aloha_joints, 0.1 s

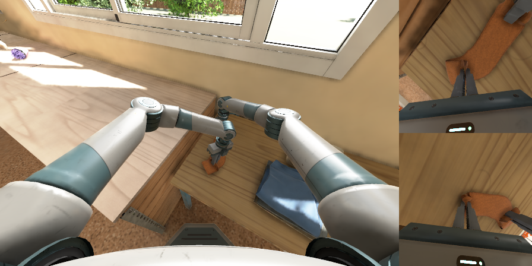R joints 72 12 -94 45 -87 83 -51, 689 -134 20, -27 4 -96, -96 11 27, 7. L joints 78 -3 -111 81 84 -76 115, 514 -86 30, -7 14 -99, 47 -87 -16, 5. Torso joints 705. Base. Head 0 49. Camera 135 -1 727, 66 0 -76, 0 -100 0
[1.360, -0.050, -1.943, 1.414, 1.469, -1.329, 2.013, 0.04, 1.250, 0.212, -1.646, 0.781, -1.510, 1.450, -0.895, 0.05, 0.705, 0.000, 0.000, 0.000, 0.001, 0.851]

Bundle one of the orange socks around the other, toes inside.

[1.360, -0.050, -1.942, 1.413, 1.470, -1.330, 2.012, 0.25, 1.250, 0.212, -1.646, 0.779, -1.510, 1.451, -0.896, 0.04, 0.705, 0.000, 0.000, 0.000, 0.001, 0.851]
